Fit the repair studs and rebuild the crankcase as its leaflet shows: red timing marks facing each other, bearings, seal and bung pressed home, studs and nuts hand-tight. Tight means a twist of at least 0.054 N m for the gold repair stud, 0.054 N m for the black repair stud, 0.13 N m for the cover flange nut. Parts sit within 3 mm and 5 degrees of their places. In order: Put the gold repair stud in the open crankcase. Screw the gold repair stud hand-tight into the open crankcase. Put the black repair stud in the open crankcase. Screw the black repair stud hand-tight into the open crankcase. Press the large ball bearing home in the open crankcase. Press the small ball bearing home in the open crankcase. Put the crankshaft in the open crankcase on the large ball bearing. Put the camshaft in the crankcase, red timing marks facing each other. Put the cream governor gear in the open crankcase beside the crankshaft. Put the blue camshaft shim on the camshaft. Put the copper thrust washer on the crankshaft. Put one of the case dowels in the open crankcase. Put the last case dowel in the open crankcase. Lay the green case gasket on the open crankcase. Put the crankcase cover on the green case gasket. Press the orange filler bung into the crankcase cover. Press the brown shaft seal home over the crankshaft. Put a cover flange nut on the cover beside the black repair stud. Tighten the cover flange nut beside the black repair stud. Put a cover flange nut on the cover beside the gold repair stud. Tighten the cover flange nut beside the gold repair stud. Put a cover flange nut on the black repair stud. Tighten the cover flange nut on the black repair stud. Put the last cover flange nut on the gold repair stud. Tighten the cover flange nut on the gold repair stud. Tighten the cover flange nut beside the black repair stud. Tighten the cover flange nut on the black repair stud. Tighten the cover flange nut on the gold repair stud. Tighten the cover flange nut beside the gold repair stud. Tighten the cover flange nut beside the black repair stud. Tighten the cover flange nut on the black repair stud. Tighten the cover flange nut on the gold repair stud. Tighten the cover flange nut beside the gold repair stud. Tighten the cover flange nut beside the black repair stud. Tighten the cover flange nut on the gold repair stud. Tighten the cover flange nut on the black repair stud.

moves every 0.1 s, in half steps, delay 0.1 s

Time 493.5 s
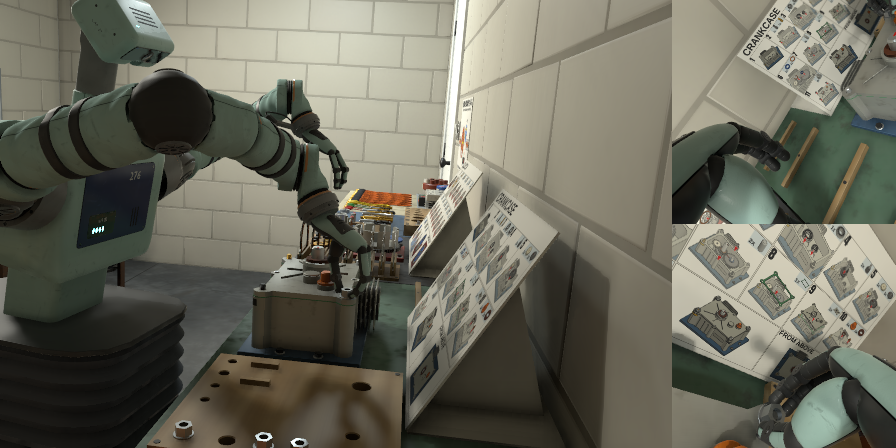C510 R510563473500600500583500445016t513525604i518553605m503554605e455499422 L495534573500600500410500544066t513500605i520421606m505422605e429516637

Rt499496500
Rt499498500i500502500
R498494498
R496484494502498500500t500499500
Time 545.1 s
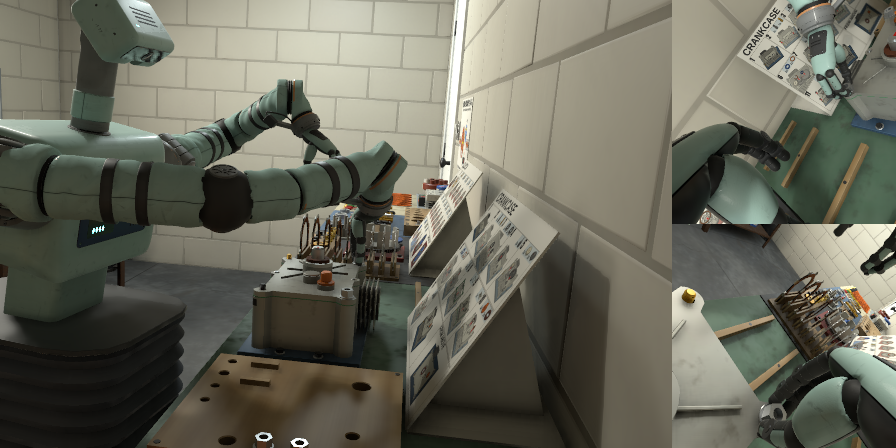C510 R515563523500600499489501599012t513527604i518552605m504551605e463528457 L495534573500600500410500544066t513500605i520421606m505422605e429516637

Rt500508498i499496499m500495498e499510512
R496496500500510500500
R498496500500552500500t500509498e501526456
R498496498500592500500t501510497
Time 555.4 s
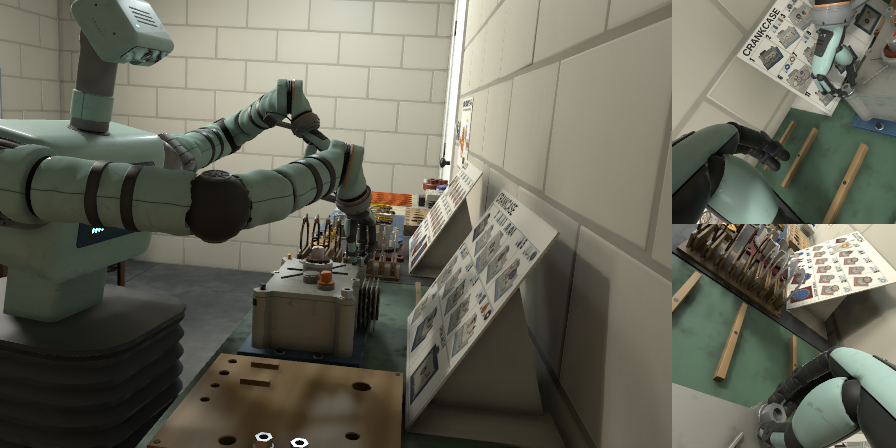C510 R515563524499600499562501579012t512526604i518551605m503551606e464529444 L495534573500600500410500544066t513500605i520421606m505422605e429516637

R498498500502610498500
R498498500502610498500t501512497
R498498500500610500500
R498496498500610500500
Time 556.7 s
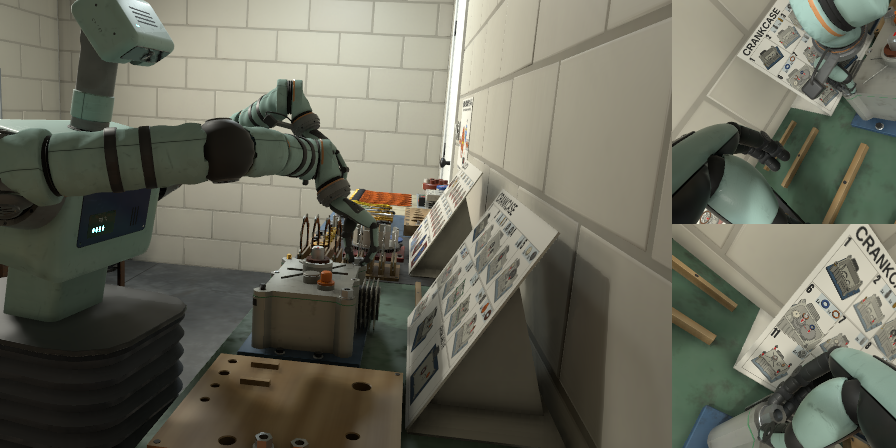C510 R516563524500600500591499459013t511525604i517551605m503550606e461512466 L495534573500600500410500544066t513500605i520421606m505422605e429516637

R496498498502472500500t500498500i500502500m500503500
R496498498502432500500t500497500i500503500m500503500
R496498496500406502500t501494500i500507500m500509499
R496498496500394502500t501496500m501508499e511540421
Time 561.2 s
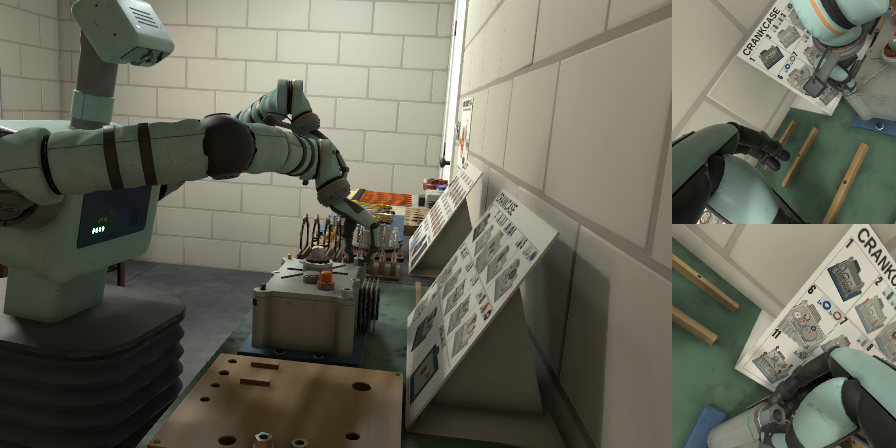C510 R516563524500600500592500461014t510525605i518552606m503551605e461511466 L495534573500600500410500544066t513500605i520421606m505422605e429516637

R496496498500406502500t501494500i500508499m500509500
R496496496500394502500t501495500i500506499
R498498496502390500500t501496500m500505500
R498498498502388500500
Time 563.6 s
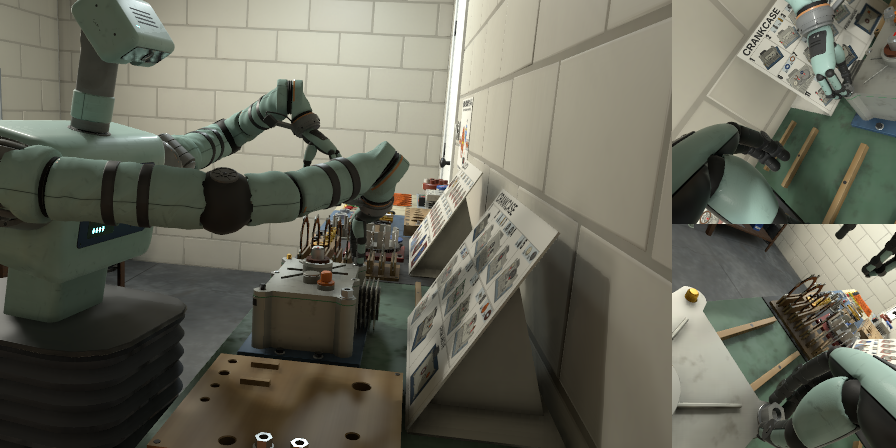C510 R515563523500600500487500599013t513526605i518553605m503551606e463529458 L495534573500600500410500544066t513500605i520421606m505422605e429516637

R498496498498572500500t501511498i500497499m501499499
R496496496500600498500t501515497i499494498m501497498
R494498498502608498500t502515496i499493497
R494498500504610500500m500495498
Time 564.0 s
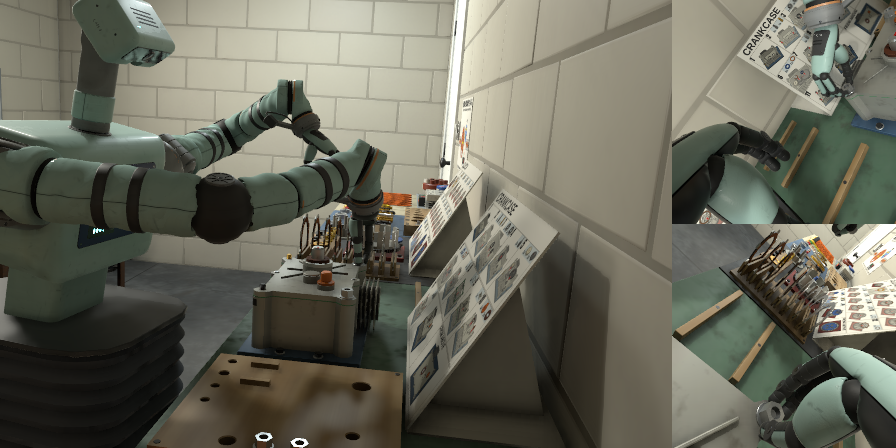C510 R516563523500600498533502594011t511527605i518552605m504550605e464530446 L495534573500600500410500544066t513500605i520421606m505422605e429516637

R494498502502610500500i500492497
R496498504500610500500t504512496
R498498504500610498500e495442571
R498498502500610498500
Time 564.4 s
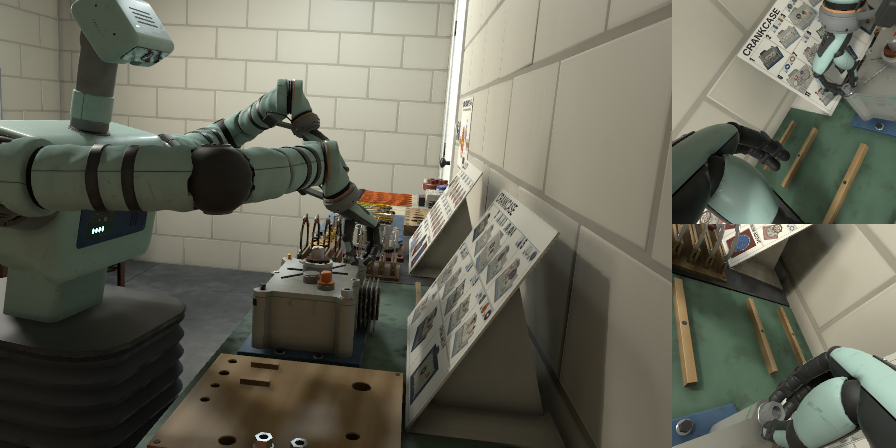C510 R515563523499600500593501538010t510528604i518552604m503550605e464518446 L495534573500600500410500544066t513500605i520421606m505422605e429516637

R498498502500612498500
R498496502500586498500
R498496502498540498500t506513496i499494499
hold
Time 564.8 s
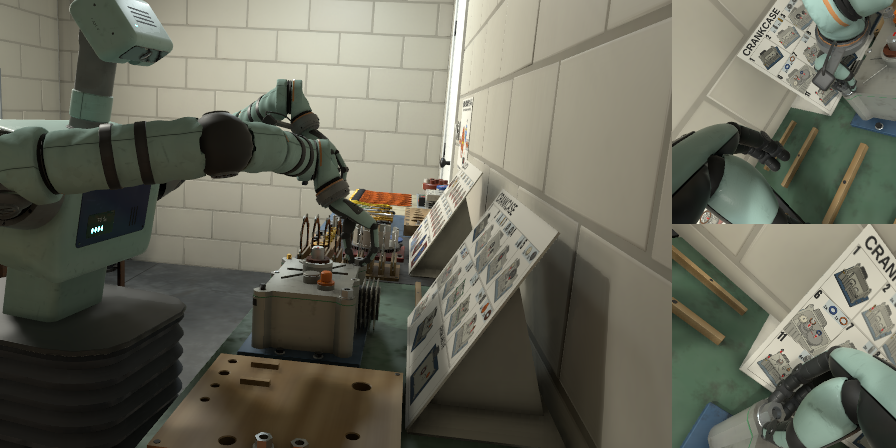C510 R515563524500600501593500463010t510528604i518551604m503550605e461510464 L495534573500600500410500544066t513500605i520421606m505422605e429516637

hold
R500496502500500500500
hold
hold
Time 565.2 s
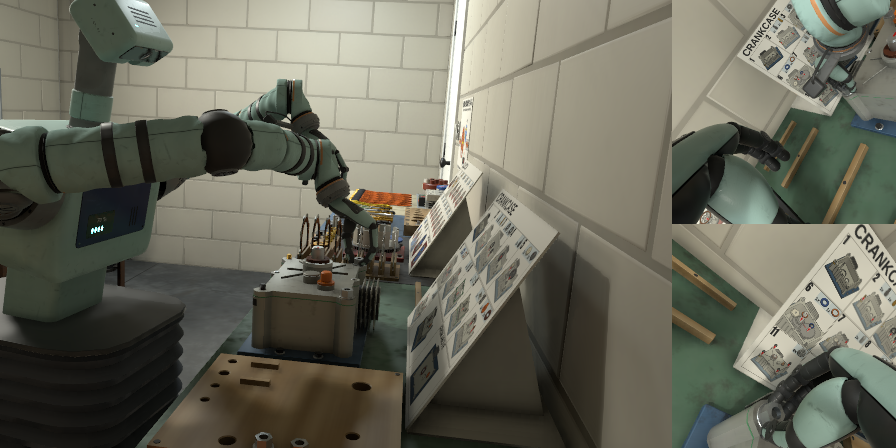C510 R515563524501600500591500459010t510528604i518551605m503550605e460510466 L495534573500600500410500544066t513500605i520421606m505422605e429516637

R498498500t507514496
hold
hold
hold
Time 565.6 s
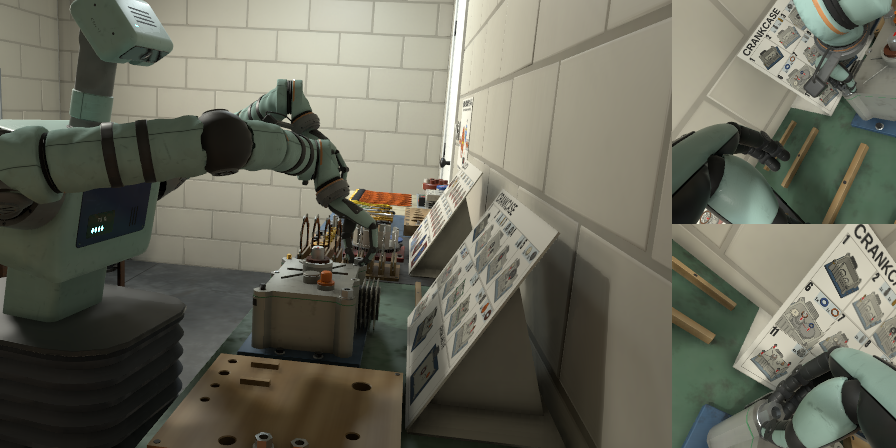C510 R515563523501600500591499459010t511527604i518552605m503549605e461510466 L495534573500600500410500544066t513500605i520421606m505422605e429516637

Rt504508498i499496499m500497499
R500498502500498500500t500501500i500499500m500499500
R500498502500494500500t500499500i500501500m500501500
R498498502498488500500t500499500i500502500m500502500
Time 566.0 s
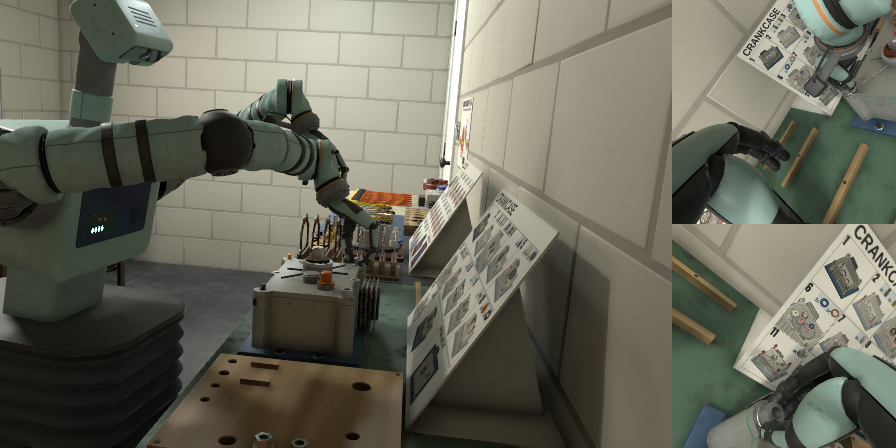C510 R515563524501600501591499460012t511526605i518552605m503549606e461510466 L495534573500600500410500544066t513500605i520421606m505422605e429516637

R496498500498458502500t501499500i500503500m500503500
R496498498500424502500t501497500i500504500m500505500
R496496496500408500500t501493500i500507500m500509500
R496498494500402500500i500505500m501507500
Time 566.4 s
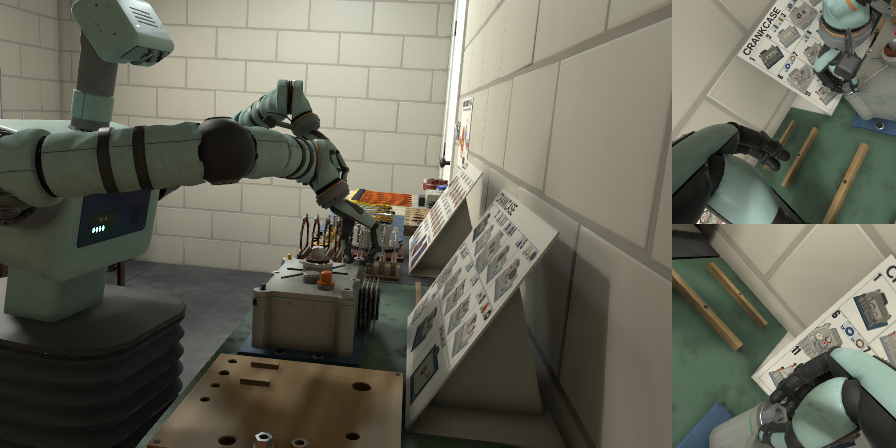C510 R515563524500600500600500499018t512524605i518555605m503554606e463512457 L495534573500600500410500544066t513500605i520421606m505422605e429516637

R498498496500398502500t501496500
R498498498500398502500
R500496498500400500500
R500496496502406500500
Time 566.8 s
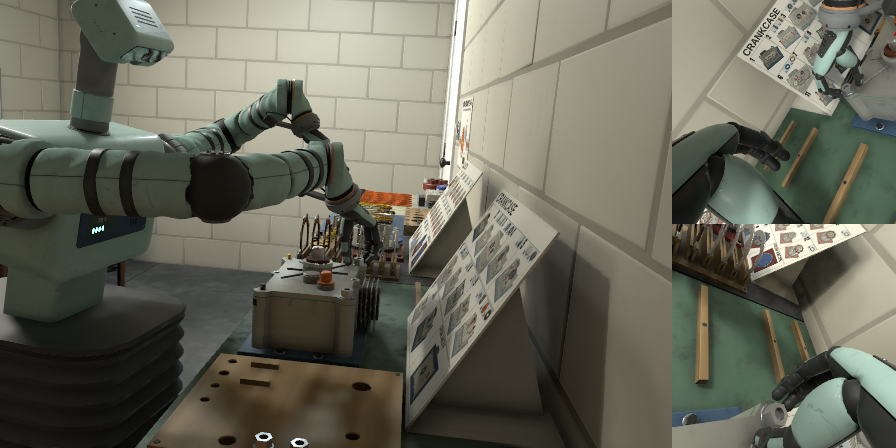C510 R515563524499600499573501568027t513520605i518560605m504559606e464522443 L495534573500600500410500544066t513500605i520421606m505422605e429516637

R498498496502442500500
R498498498502480500500
hold
hold
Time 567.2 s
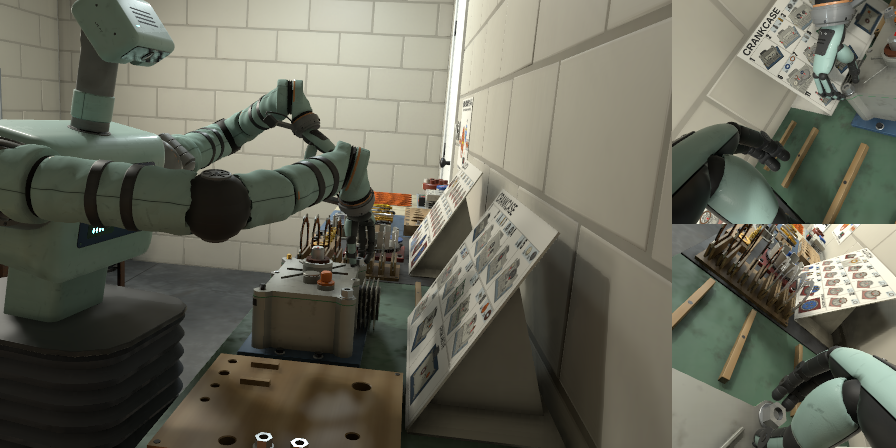C510 R515563523500600500544500590027t513520605i518560605m504559606e464528443 L495534573500600500410500544066t513500605i520421606m505422605e429516637

Rt500505500i500497500m500497500
Rt500507500i500495500m500494500
Ri500495500
Rt500506500i500494500m500494500
Rt500505500i500494500m500494500
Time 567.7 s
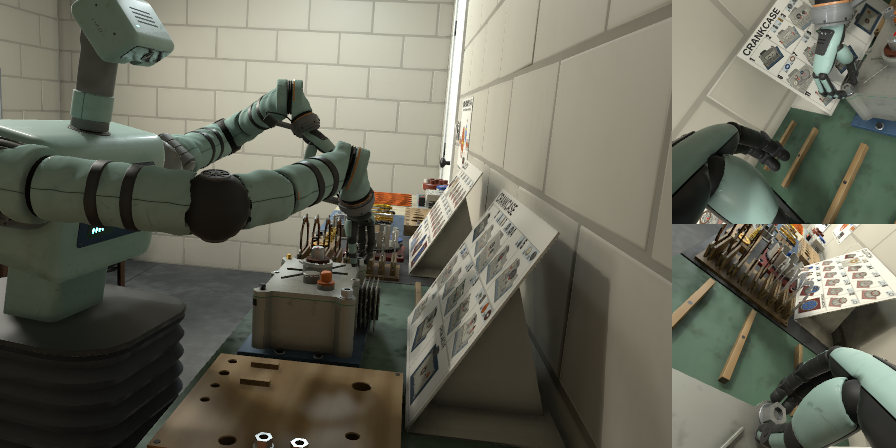C510 R515563523500600500544500590018t513525605i518556605m504555606e464529443 L495534573500600500410500544066t513500605i520421606m505422605e429516637

Rt500505500i500494500m500494500
R496498498500506500500t500501499i500499499m500498499
R496498498500538500500t500506498i500496498m500497498
R498498498500574500500t500507498i500495499m500497499
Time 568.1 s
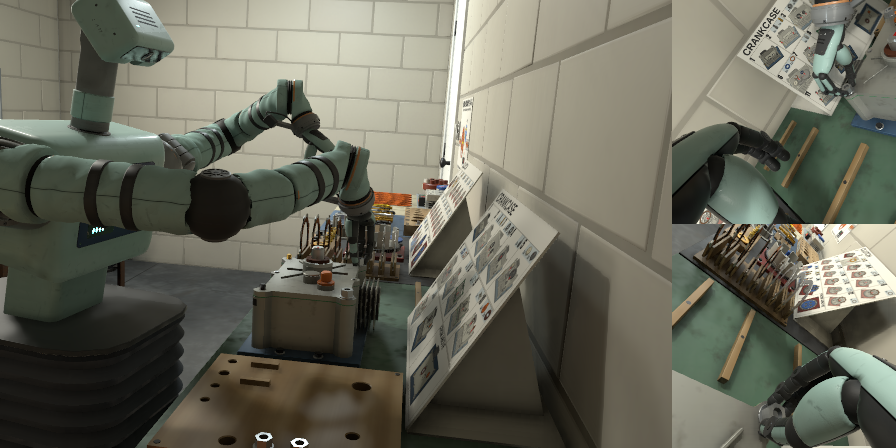C510 R515563523500600500546500589009t513529605i518550606m503549606e464528443 L495534573500600500410500544066t513500605i520421606m505422605e429516637

R498496500500588498500t501508498i499494499m500497499
R498496500500590498500t501509498i499494499m500496499
R498498500502592500500t501511497i499493498
R500498498502586500500t502512496
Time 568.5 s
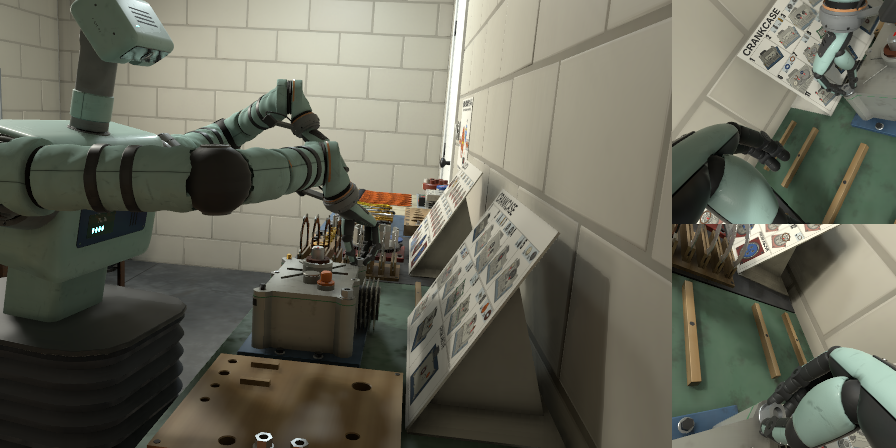C510 R515563524500600500589500545008t512529605i518550606m503549605e464519445 L495534573500600500410500544066t513500605i520421606m505422605e429516637

R500498498500552498500t502514495i500492497m500495498
hold
Rt503515495
Rm501496498
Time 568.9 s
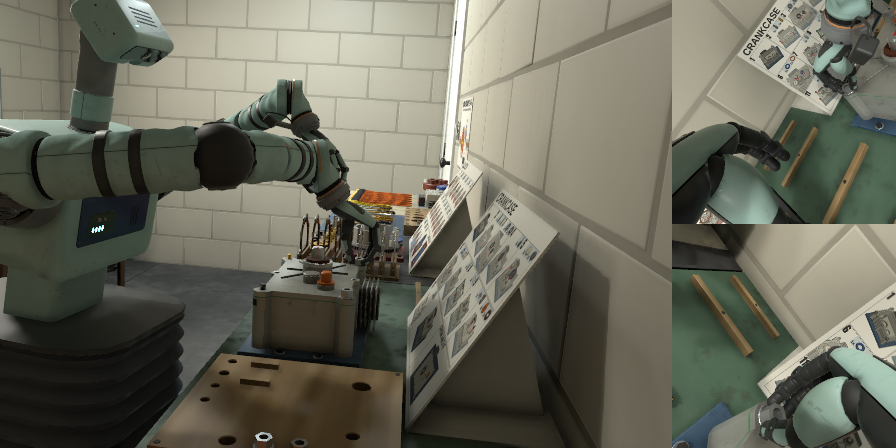C510 R515563524501600500600499506009t511528605i518550606m503549606e463513452 L495534573500600500410500544066t513500605i520421606m505422605e429516637

Rt502511497i499494498
Rt500504499i500498500m500499500
Rt499500500i499500500m499501500
Rt500500499i500501500m499502500
Rt500500499i500501499m500503500
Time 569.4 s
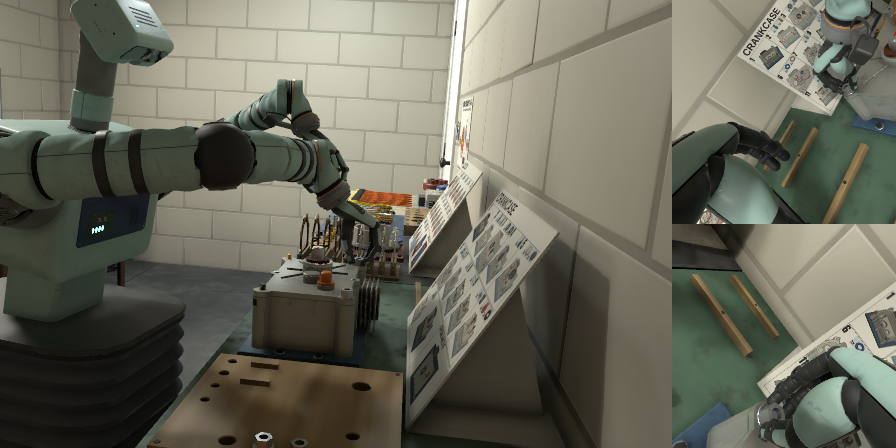C510 R515563524501600500600499507011t511526605i518551606m503548605e463513452 L495534573500600500410500544066t513500605i520421606m505422605e429516637

Rt500499499i500502499m500503500
R496496498500502500500t501495500i500506500m500507500
R496496498t501492500i500508500m500509500
hold
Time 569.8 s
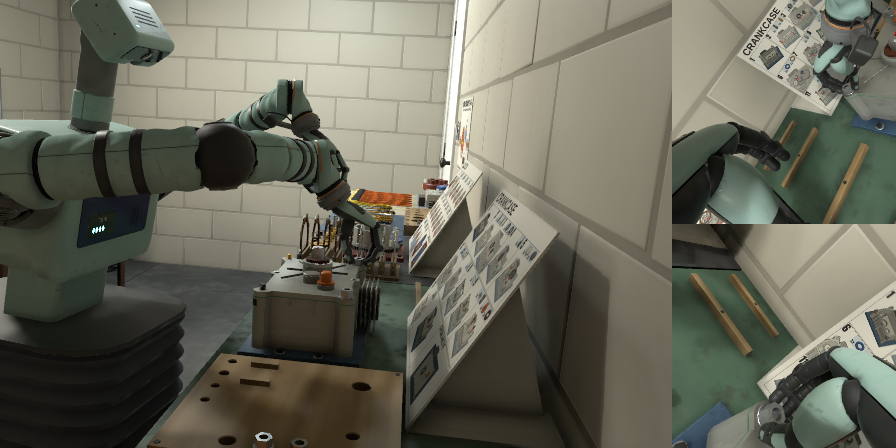C510 R516563524500600500600500506017t512524604i518555605m503554605e463513453 L495534573500600500410500544066t513500605i520421606m505422605e429516637

Rm501504500
Ri499501500
hold
R498494498
R496484498
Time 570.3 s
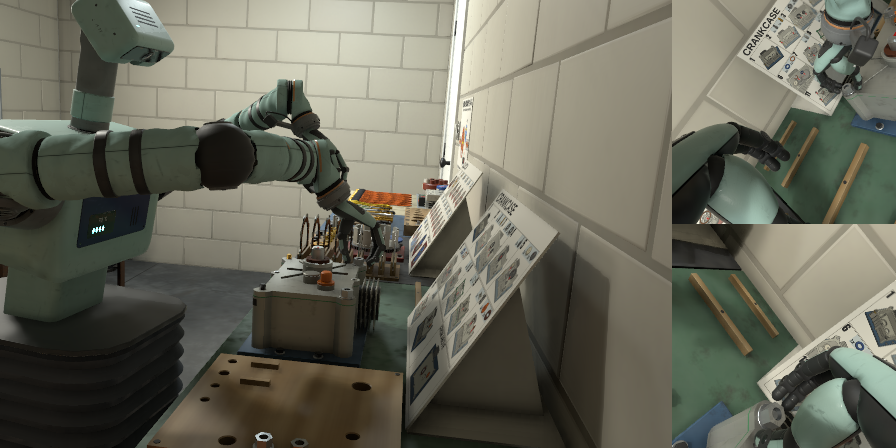C510 R515563524500600500600500506028t512519604i518559605m504559605e463513453 L495534573500600500410500544066t513500605i520421606m505422605e429516637

R496472494500498500500
R492456474500496500500
R486446449500494500500
R479462421500490500500
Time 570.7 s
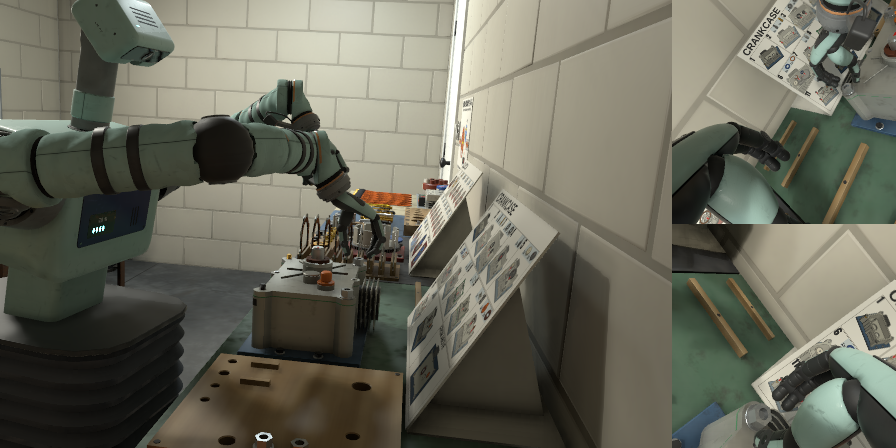C510 R515558521500600500600500507028t512519604i517559605m504559605e463510450 L495534573500600500410500544066t513500605i520421606m505422605e429516637

R475484399500488500500
R473494392500488500500
R470494390498488502500
R472494390498486502500
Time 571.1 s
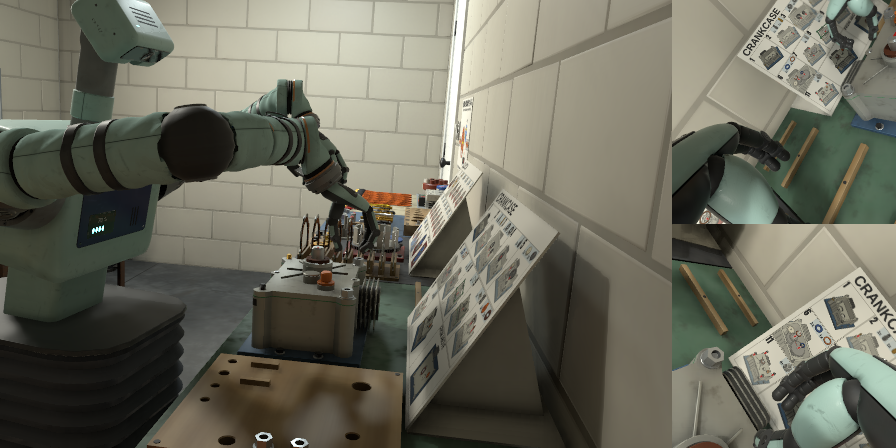C510 R510553501502600500599498516028t512519604i517559605m504559605e459508427 L495534573500600500410500544066t513500605i520421606m505422605e429516637

R474498389500486502500
R474500389500488502500
R474500389498488502500
R477500391498486502500
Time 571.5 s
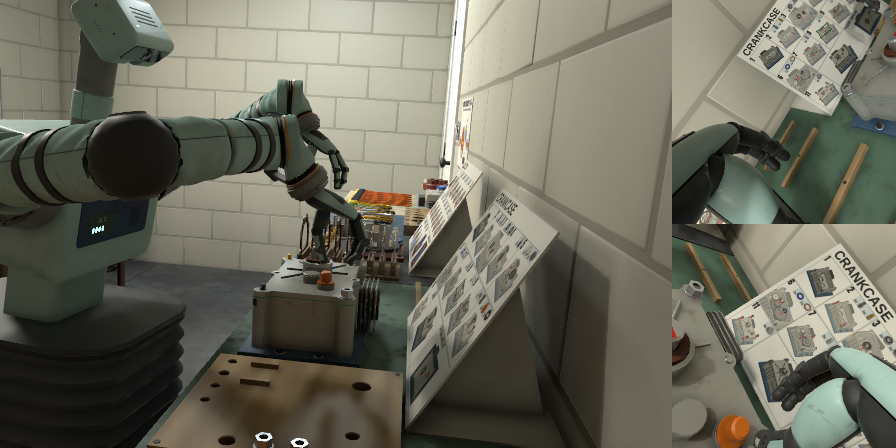C510 R505553478502600501597498525028t512519604i517559605m504559605e448511404 L495534573500600500410500544066t513500605i520421606m505422605e429516637

R477498391498486502500
R475498393500488502500
R475498393500488502500
R477498393500486502500
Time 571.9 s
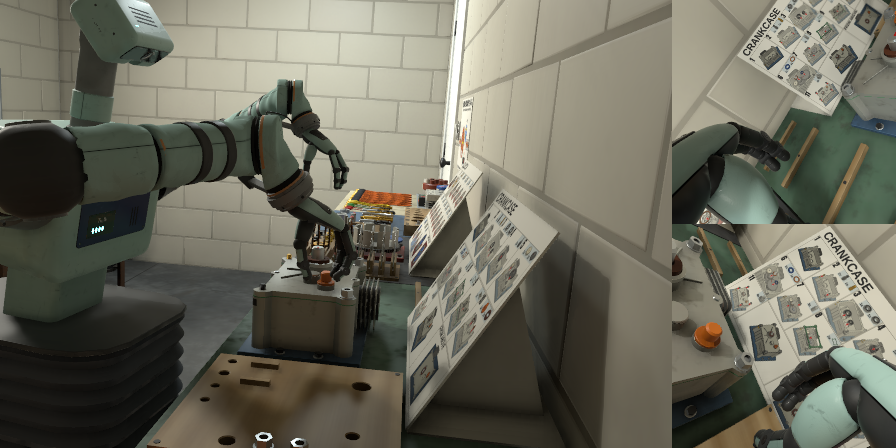C510 R499553454501600500594499535028t512519604i517559605m504559605e431514387 L495534573500600500410500544066t513500605i520421606m505422605e429516637

R477498393500486502500
R477498393498488500500
R477498393498488500500
R479498391500488502500
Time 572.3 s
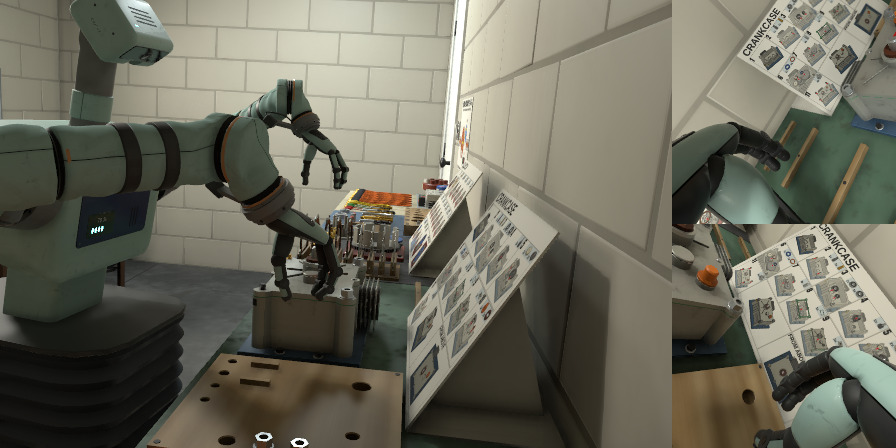C510 R494553430501600500590499544028t512519604i517559605m504559605e413515377 L495534573500600500410500544066t513500605i520421606m505422605e429516637

R481502393500488502500
R482516405498488500500
R483534423498490500500
R487552451e484510495
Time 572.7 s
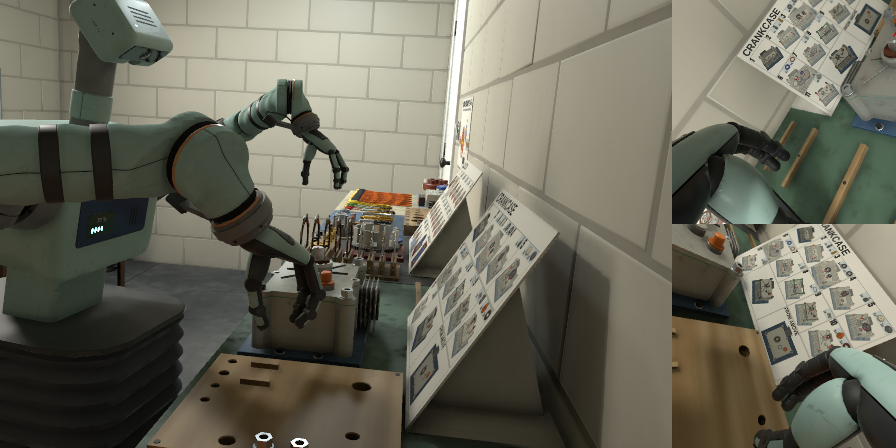C510 R490554408500600500585499553028t512519604i517559605m504559605e401515374 L495534573500600500410500544066t513500605i520421606m505422605e429516637

R492562476498498500500
R497560492
R498552498
R496536500500500500500
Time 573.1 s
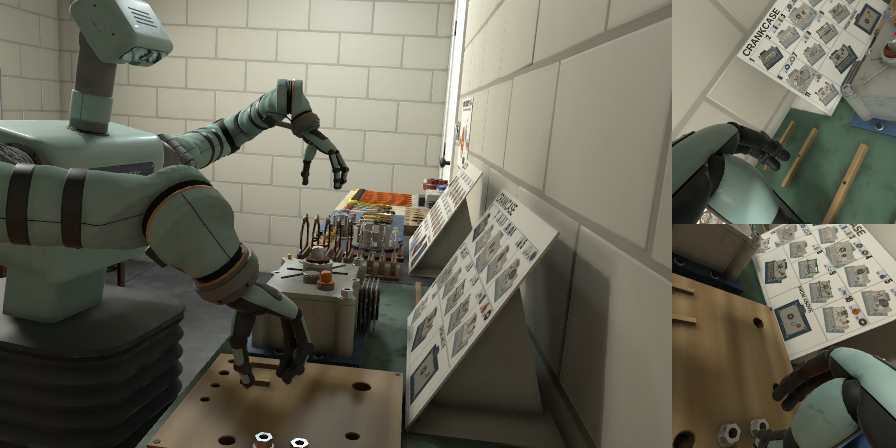C510 R488568400500600500584500555028t512519604i517559605m504559605e398519373 L495534573500600500410500544066t513500605i520421606m505422605e429516637

R496522502
R496510502
hold
R498496500
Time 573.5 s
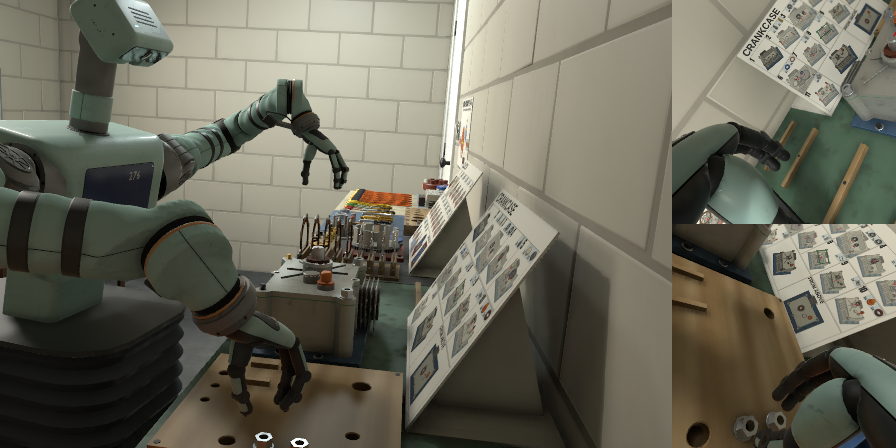C510 R488574400500600500583500555028t512519604i517559605m504559605e398521373 L495534573500600500410500544066t513500605i520421606m505422605e429516637

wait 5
R500498502
hold
R498496500
hold
R496502500
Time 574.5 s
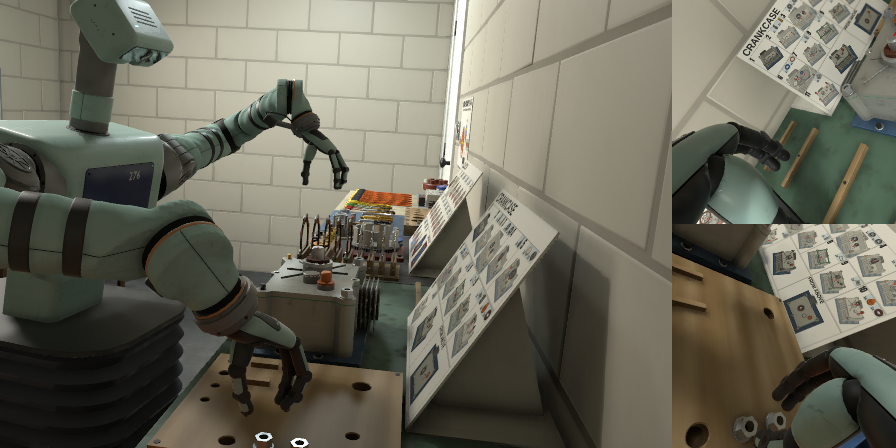C510 R488574400500600500584500555028t512519604i517559605m504559605e399521373 L495534573500600500410500544066t513500605i520421606m505422605e429516637

R496514500
R498524500
R498534500502498500500
R496534500
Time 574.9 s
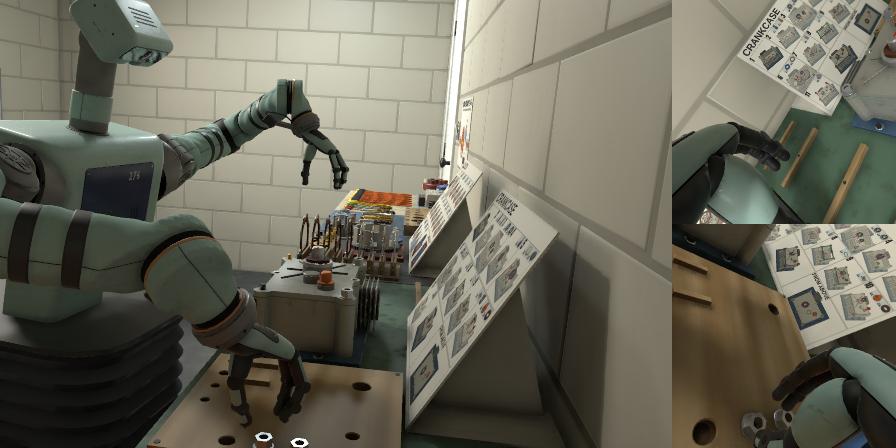C510 R488578400500600500583500555028t512519604i517559605m504559605e399522373 L495534573500600500410500544066t513500605i520421606m505422605e429516637

R496524500
R498512500
hold
hold
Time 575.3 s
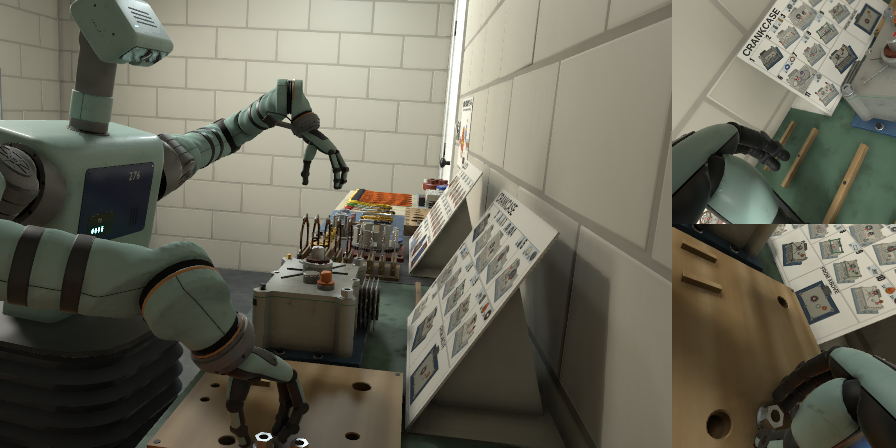C510 R488583400500600501583500556028t512519604i517559605m504559605e399525373 L495534573500600500410500544066t513500605i520421606m505422605e429516637

hold
R498498500
hold
R500498500
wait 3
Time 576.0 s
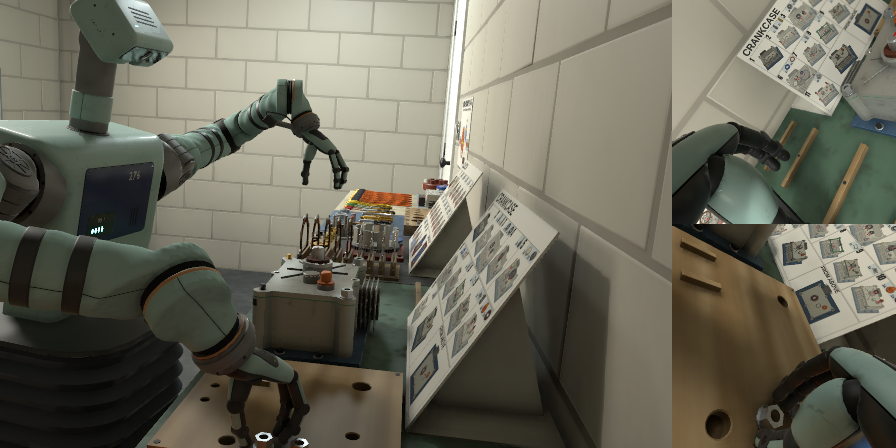C510 R488584400500600501583500556028t512519604i517559605m504559605e399525373 L495534573500600500410500544066t513500605i520421606m505422605e429516637

Rt501505500i500496500m500495500
hold
Ri500496500m500495500
Rt500504500i500496500m500495500
Ri500496500m500495500
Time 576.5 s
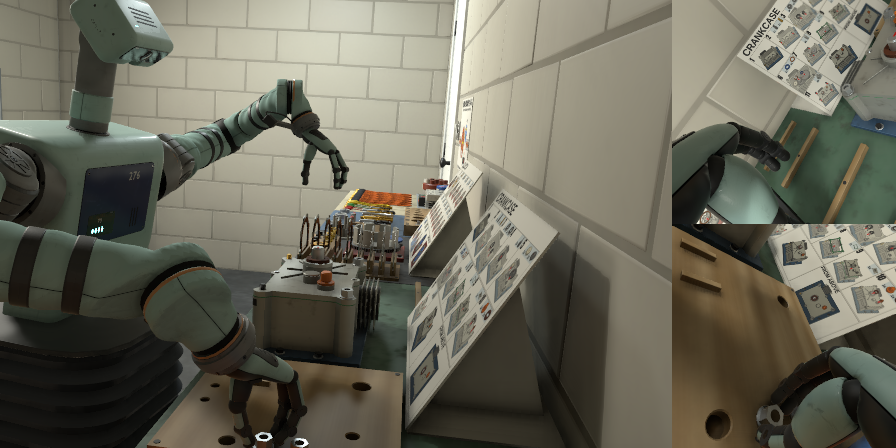C510 R488584400500600501583500556019t513523604i517555605m504554605e399525373 L495534573500600500410500544066t513500605i520421606m505422605e429516637

Rt500503500i500496500m500495500
Rt500501500i500495500m500494500
Ri500499500m500499500
Rt500506499i500498499m500499499
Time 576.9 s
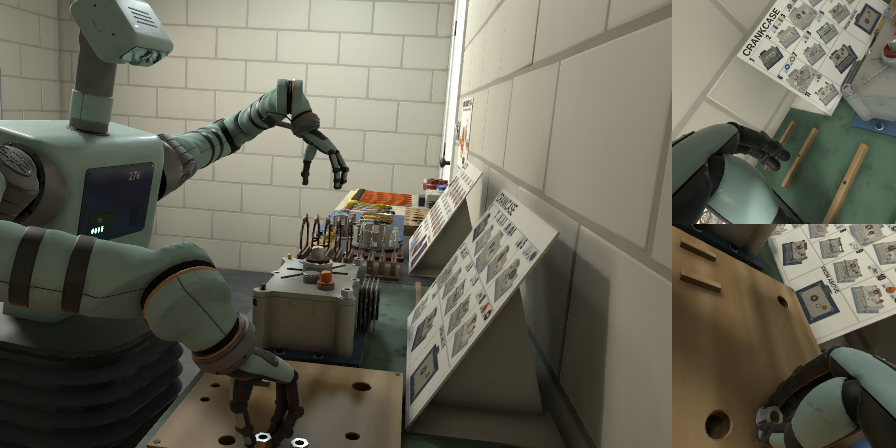C510 R488583400500600501583500556014t513524605i517551606m504550606e399525373 L495534573500600500410500544066t513500605i520421606m505422605e429516637

Rt500507498
Rt500508498i500496499m500497499
hold
R498496502t500504500i500497500
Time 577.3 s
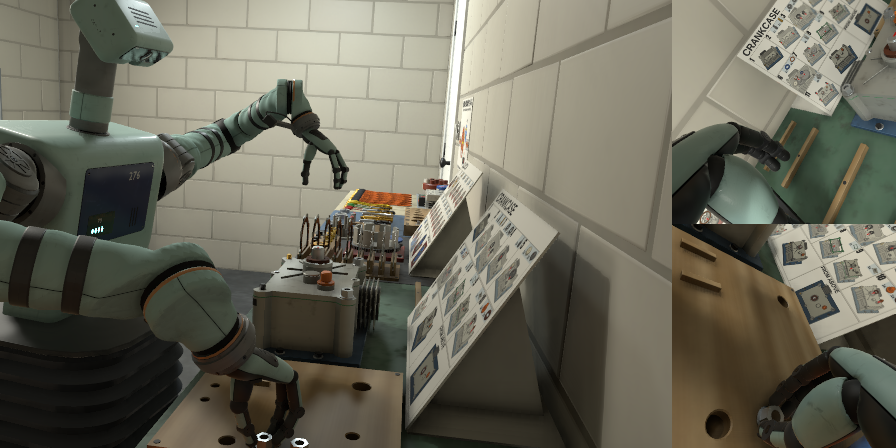C510 R488584400500600501583500556012t513526604i518551605m503551606e399525373 L495534573500600500410500544066t513500605i520421606m505422605e429516637

R496494500t500504499
R498488500
R498480500i500498499
R498476500
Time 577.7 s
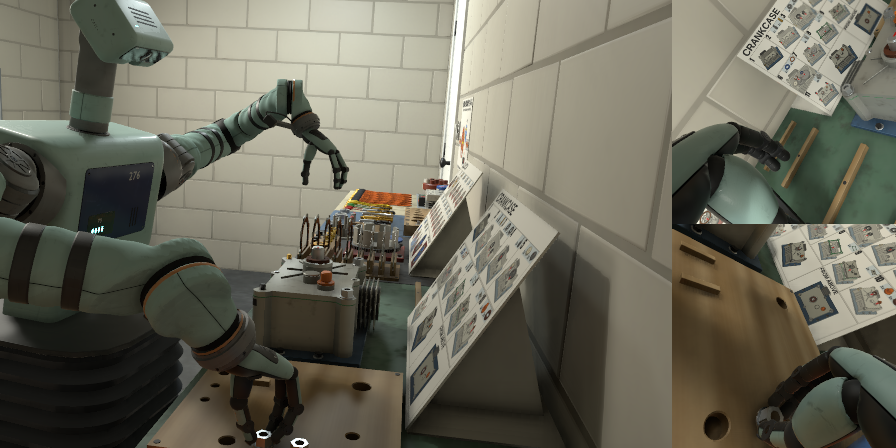C510 R488582400500600501583500556012t513526604i518551606m503550606e399525373 L495534573500600500410500544066t513500605i520421606m505422605e429516637

R498476500
R498480500
hold
hold
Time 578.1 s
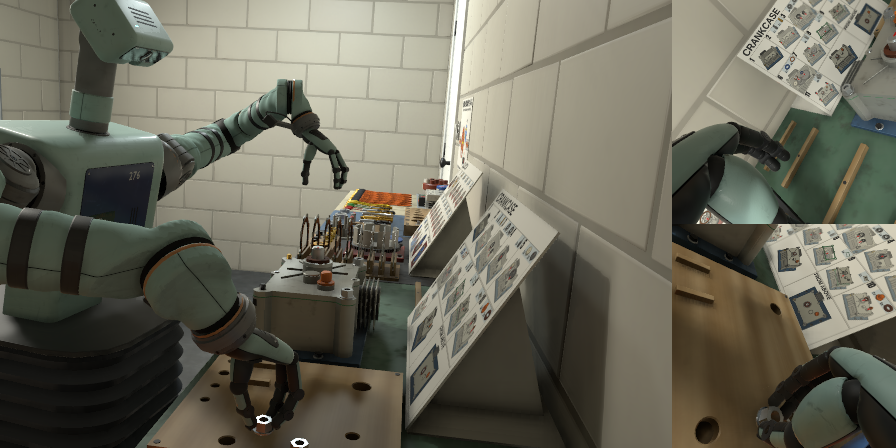C510 R488578400500600501583500556012t513526604i518551605m503550606e399523373 L495534573500600500410500544066t513500605i520421606m505422605e429516637

hold
R496484500
R496466502500500502500
R500440502
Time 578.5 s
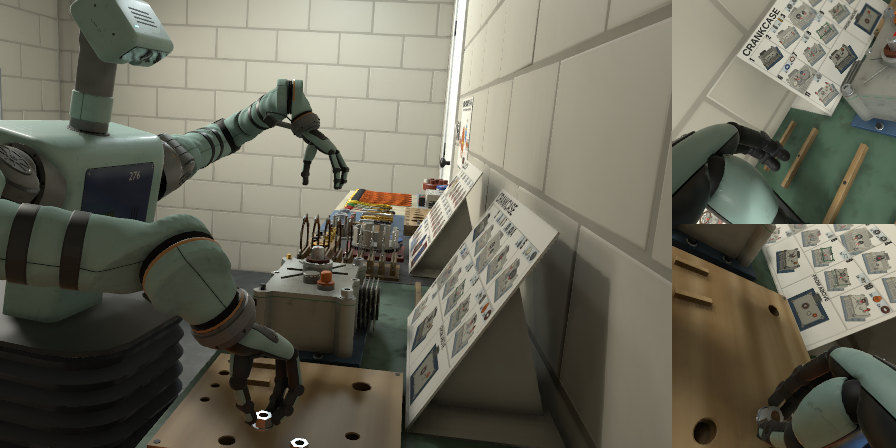C510 R488576400500600501583500556012t513526604i518551605m503550606e398523373 L495534572500600500410500544066t513500605i520421606m505422605e429516637

R500418506500496500500
R496408524500484500500
R491412545500470500500e522474506
R488440563500458500500t500505499m500496498
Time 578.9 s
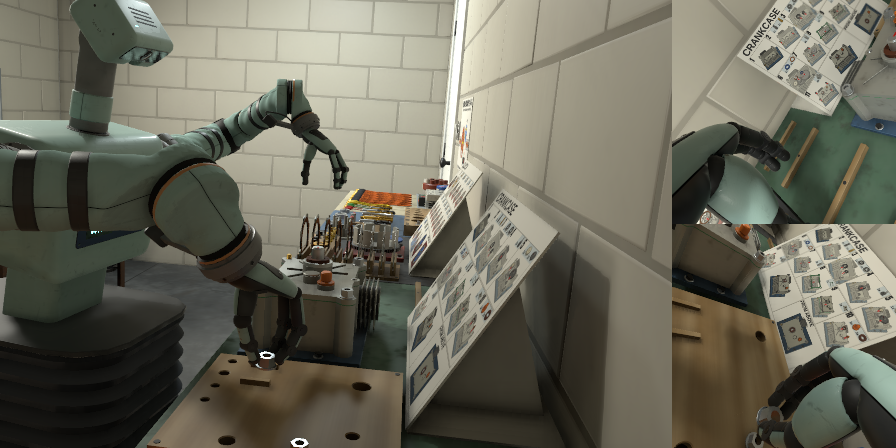C510 R487557406499600500576500565012t513526604i518551605m503550606e400516374 L495534573500600500410500544066t513500605i520421606m505422605e429516637

R485468575500448500500t500506499
R485488581500444502500i500497499
R486496583502444502500
R485500581502444500500
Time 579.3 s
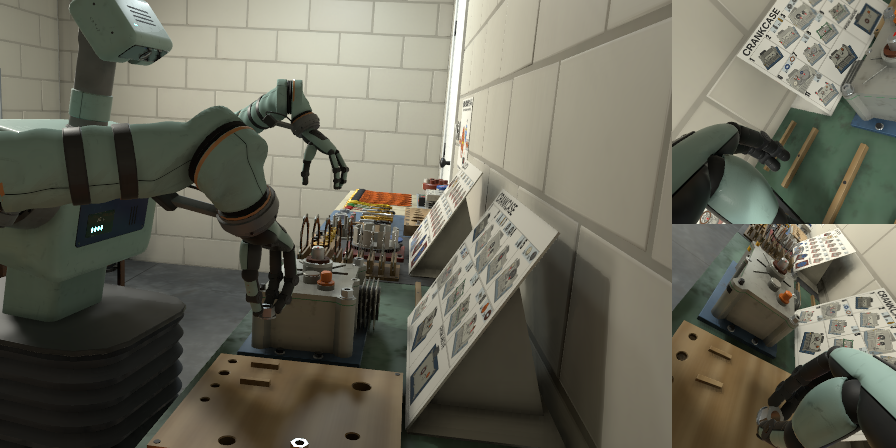C510 R485553421499600500548501588012t513526605i518550605m503550606e407517375 L495534573500600500410500544066t513500605i520421606m505422605e429516637

R485498581500444500500t499506498
R485498581500446500500
R485500581502446500500
R484500583502446502500
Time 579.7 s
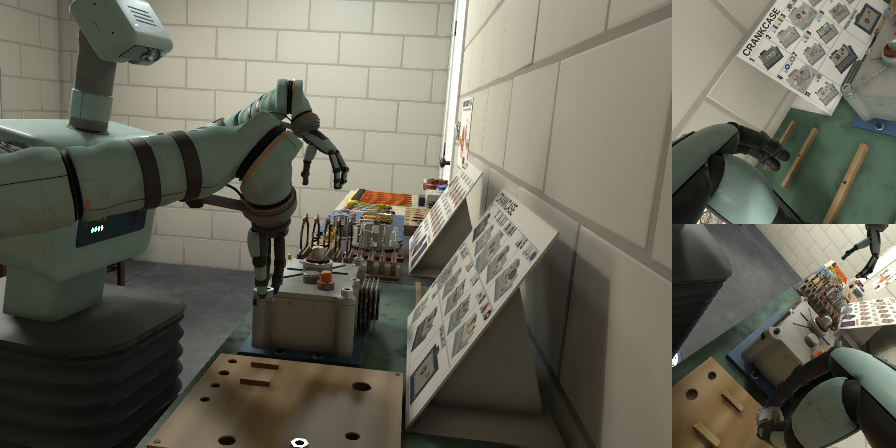C510 R482553439499600499507501600011t513526604i518550605m503550606e420521379 L495534573500600500410500544066t513500605i520421606m505422605e429516637

R484496583500444500500
R481496581500444500500
R481500581502446500500
R483500581502446500500
